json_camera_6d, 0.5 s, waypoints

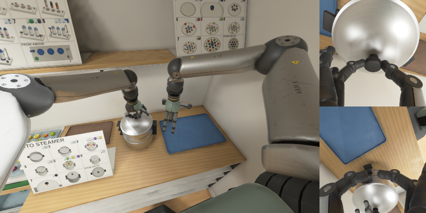R 69 70 630, 0 75 66, -24 64 -73, 15, tips 0 -17 129, 23 101 131, 0 16 131, -23 100 131. L -158 59 697, -7 58 81, -91 31 -29, 26, tips 0 23 144, 23 -78 145, 0 -21 146, -23 -78 145. Base. Head -17 41. Camera 762, 0 -75 -66
{"right": {"position": [0.069, 0.070, 0.630], "rotation": [0.971, 0.159, -0.178, -0.238, 0.642, -0.729], "gripper": 0.015, "thumb": [0.000, -0.017, 0.129], "index": [0.023, 0.101, 0.131], "middle": [0.000, 0.016, 0.131], "ring": [-0.023, 0.100, 0.131]}, "left": {"position": [-0.158, 0.059, 0.697], "rotation": [0.419, 0.754, -0.505, -0.905, 0.307, -0.294], "gripper": 0.026, "thumb": [0.000, 0.023, 0.144], "index": [0.023, -0.078, 0.145], "middle": [0.000, -0.021, 0.146], "ring": [-0.023, -0.078, 0.145]}, "base": [0.000, 0.000, 0.000], "head": [-0.301, 0.720]}

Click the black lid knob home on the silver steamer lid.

{"right": {"position": [0.069, 0.070, 0.630], "rotation": [0.971, 0.158, -0.178, -0.238, 0.642, -0.729], "gripper": 0.015, "thumb": [0.000, -0.017, 0.129], "index": [0.023, 0.103, 0.128], "middle": [0.000, 0.016, 0.131], "ring": [-0.023, 0.103, 0.128]}, "left": {"position": [-0.158, 0.063, 0.701], "rotation": [0.419, 0.754, -0.506, -0.905, 0.307, -0.293], "gripper": 0.012, "thumb": [0.000, -0.003, 0.133], "index": [0.023, -0.078, 0.145], "middle": [0.000, 0.018, 0.125], "ring": [-0.023, -0.078, 0.145]}, "base": [0.000, 0.000, 0.000], "head": [-0.300, 0.720]}
